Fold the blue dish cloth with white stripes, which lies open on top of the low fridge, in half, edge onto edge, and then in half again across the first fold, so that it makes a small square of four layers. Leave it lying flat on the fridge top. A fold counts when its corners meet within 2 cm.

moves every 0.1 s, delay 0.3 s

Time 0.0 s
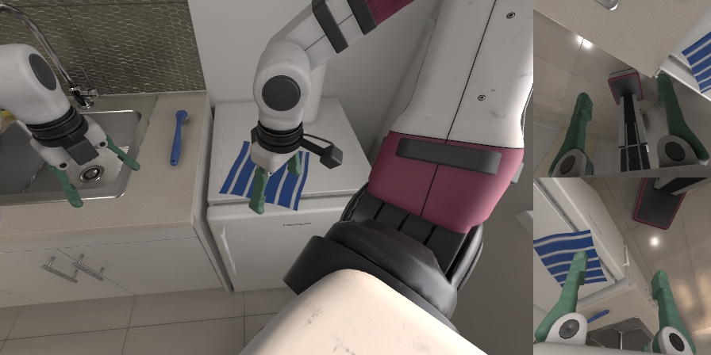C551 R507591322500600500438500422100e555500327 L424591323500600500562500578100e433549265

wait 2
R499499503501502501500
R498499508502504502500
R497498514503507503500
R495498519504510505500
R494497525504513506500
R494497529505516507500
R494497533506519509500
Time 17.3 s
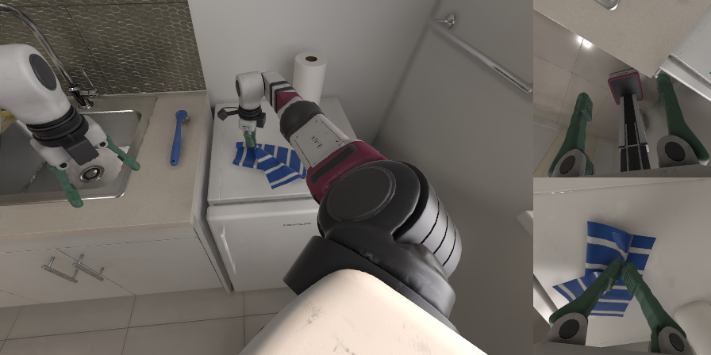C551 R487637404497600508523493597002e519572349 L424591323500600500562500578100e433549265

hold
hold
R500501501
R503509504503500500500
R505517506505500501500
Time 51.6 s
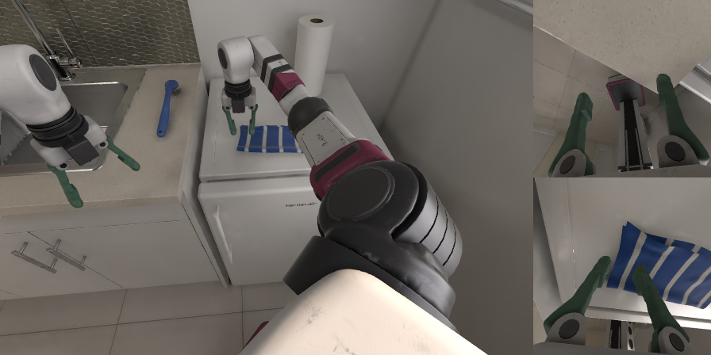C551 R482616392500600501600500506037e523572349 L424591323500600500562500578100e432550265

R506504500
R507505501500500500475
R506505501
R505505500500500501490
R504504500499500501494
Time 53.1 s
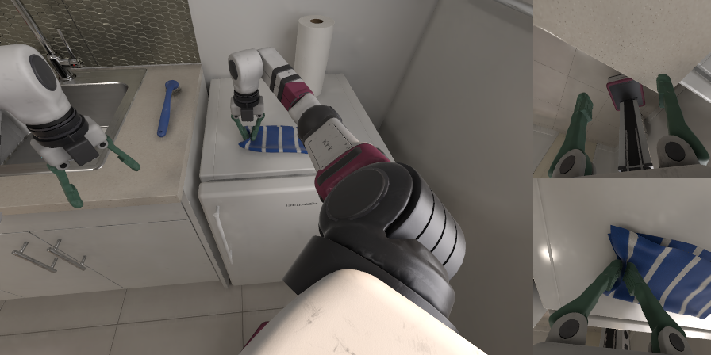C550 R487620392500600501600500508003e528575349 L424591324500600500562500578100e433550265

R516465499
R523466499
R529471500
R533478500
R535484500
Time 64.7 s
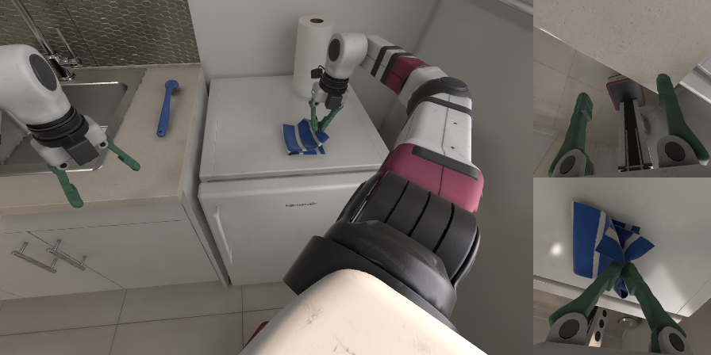C551 R537611392488599499599512510003e572556340 L424591323500600500562500578100e433550265

hold
hold
hold
hold
hold
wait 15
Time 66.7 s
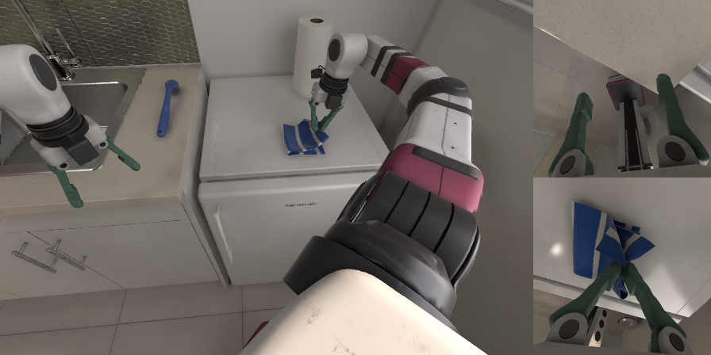C551 R537611392488599499599512510003e572556340 L424591323500600500562500578100e433550265

hold
hold
hold
hold
hold
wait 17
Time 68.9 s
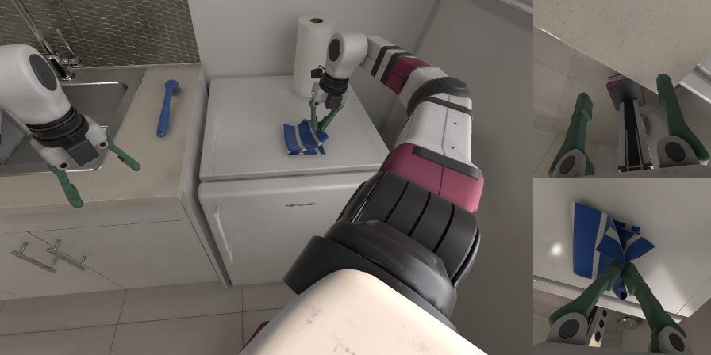C551 R537611392488599499599512510003e572556340 L424591323500600500562500578100e433550265

hold
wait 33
R490485498500497500500
R479471496500496500500
R471469496
R466475495500499500500
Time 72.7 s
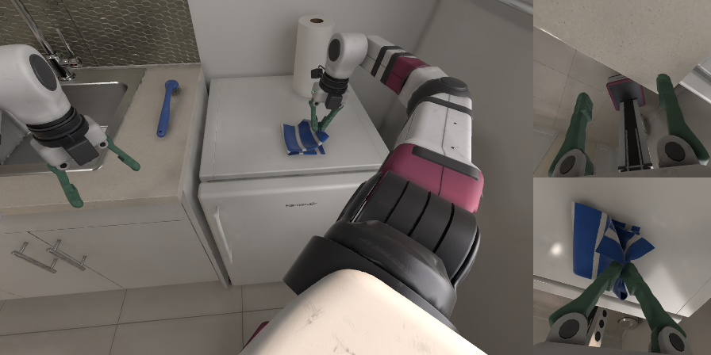C551 R537611392488599499599512510003e572556340 L424592323500600500562500578100e433550265

R462483495
R461490496
R460498496
R461505495
R464512495
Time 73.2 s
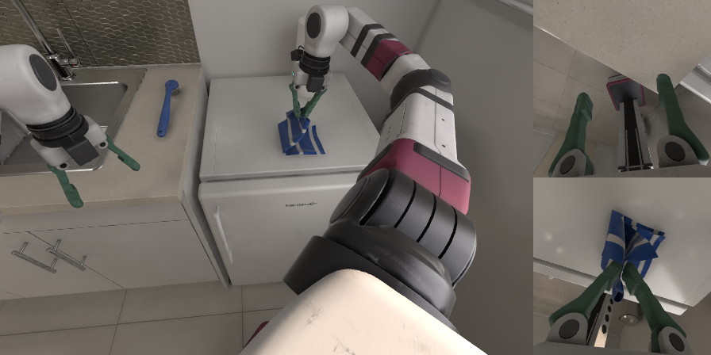C550 R521597389488599499598512514003e564555345 L424591323500600500562500578100e433550265

R468517496
R475518497
R483517498
R492511499
hold
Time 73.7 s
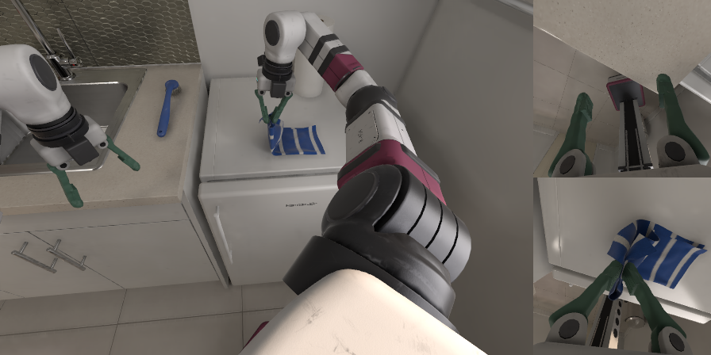C551 R501601386488599498598512514003e548566349 L424591323500600500562500578100e433550265

hold
hold
hold
hold
hold
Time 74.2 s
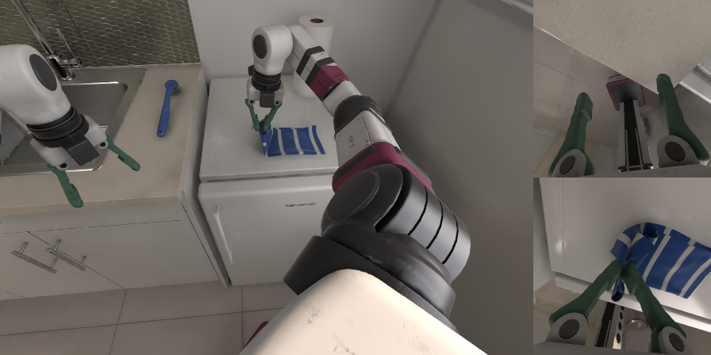C551 R496606386488599498598512514003e545569349 L424592323500600500562500578100e433550265

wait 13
R509489501500500502500
R520479503499500504500
R530478503499500507500
R536483503499500509500
R538492504498500510500
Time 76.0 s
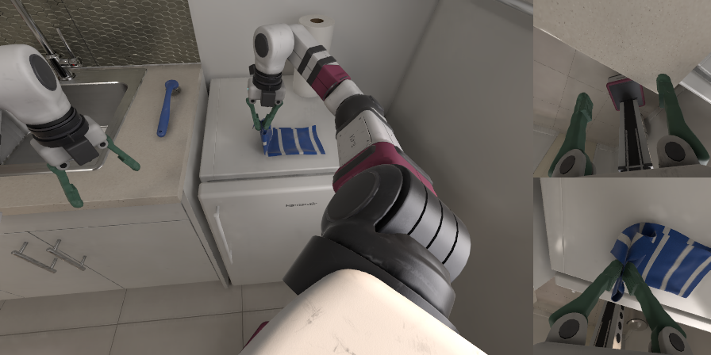C551 R498604386487599499598513514003e547568349 L424592323500600500562500578100e433550265

R538501504498500511500
R536510504498500512500
R534516504498500513500
R530523504499500512500
R525527503500500511500
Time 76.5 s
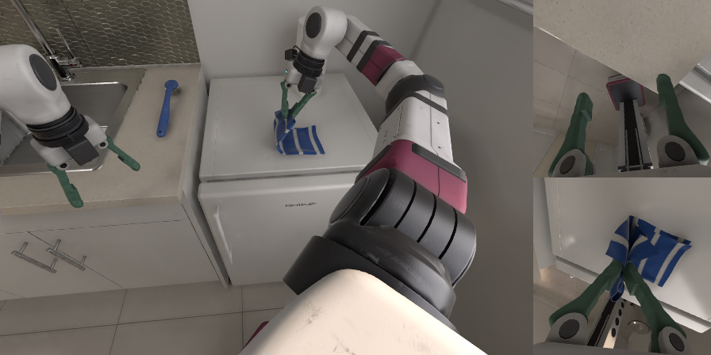C551 R516597389470595496594530514003e566556344 L424591323500600500562500578100e432549265

R518528502499500509500
R513526502499500507500
R507520501500500504500
R503514500500500502500
R501507499
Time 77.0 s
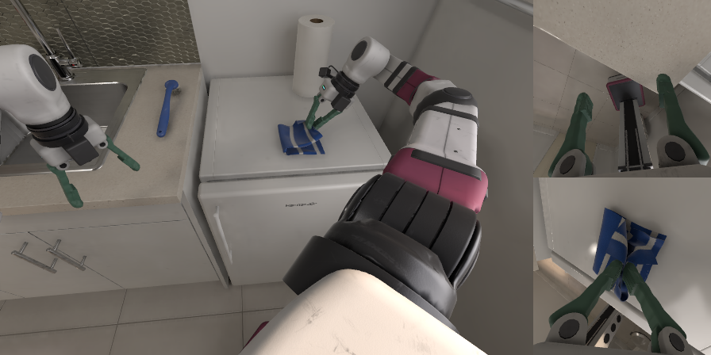C551 R532610391450586493585550513003e575560338 L424591323500600500562500578100e432550265

hold
R500500500500500500500
hold
hold
hold
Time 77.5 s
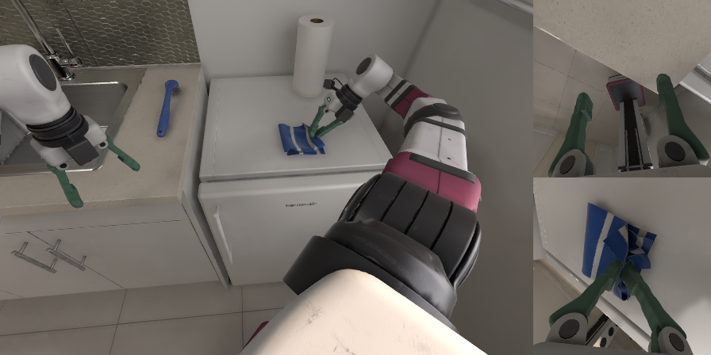C551 R534616392446584492583554512003e574566337 L424592323500600500562500578100e433550265

hold
hold
hold
hold
hold
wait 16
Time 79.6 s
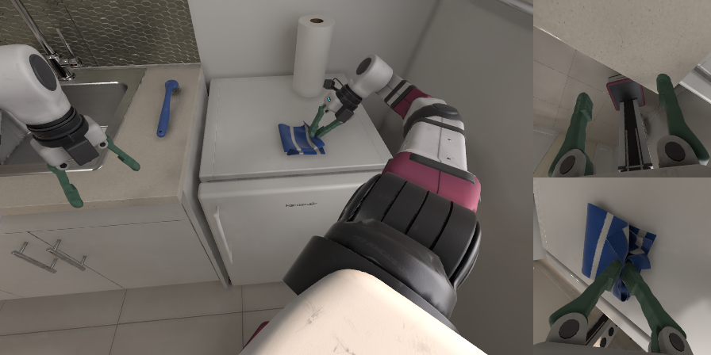C551 R534617392446584492583554512003e574566337 L424591323500600500562500578100e433550265

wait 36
R499500499501500493500
R499501499502500485500
R500501500502500485500
R500501500501500489500
R501501500501500490500
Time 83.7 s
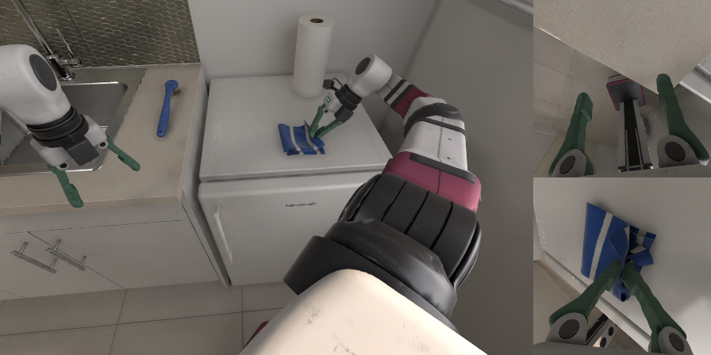C551 R534617391450586493585551513003e574565337 L424591323500600500562500578100e432550265

R502500500501500490500
R502500500501500491500
R501500500501500491500
R501500500501500490500
R501500500501500491527
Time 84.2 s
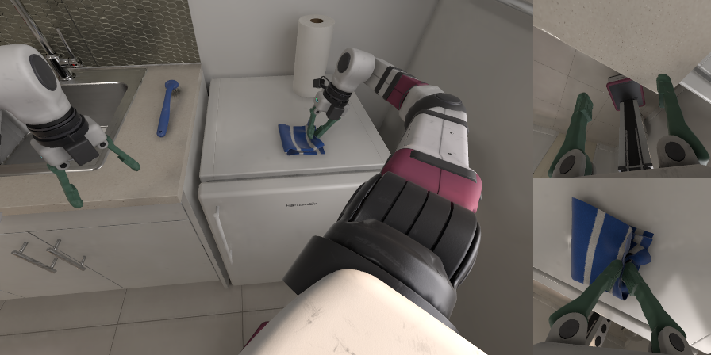C551 R534617392471596496595529514003e573562339 L424592323500600500562500578100e433550265

R501500500501500494500
hold
hold
hold
hold
